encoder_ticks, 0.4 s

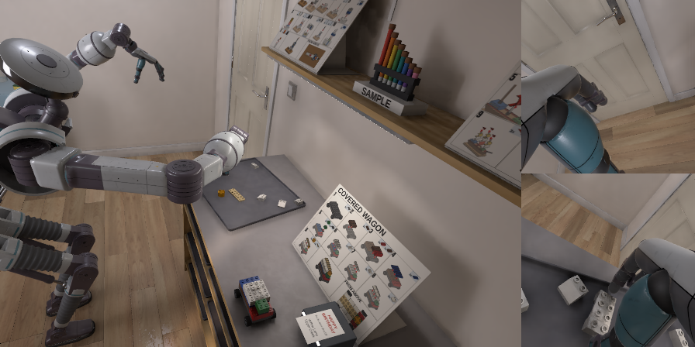R joints 128 37 -95 84 113 -55 -38, 836 -54 40, 0 0 -100, 22 98 0, 46, tips 22 13 153, 22 103 155, 8 55 93. L joints 138 85 -65 118 83 -94 40, 600 481 329, 0 0 -100, -98 -18 0, 119, tips 21 14 152, 30 -130 154, 6 -130 154. Torso joints 277. Camera 269 -1279 866, 46 71 -53, 87 -47 11
3504,2467,965,3003,3337,1425,1616,46,22,13,153,22,103,155,8,55,93,3617,3016,1305,3386,2991,978,2503,119,21,14,152,30,-130,154,6,-130,154,277

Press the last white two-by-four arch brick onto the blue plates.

3494,2466,966,3002,3332,1431,1614,46,21,13,153,22,104,155,8,55,92,3617,3016,1305,3386,2991,978,2503,119,21,14,152,30,-130,154,6,-130,154,277
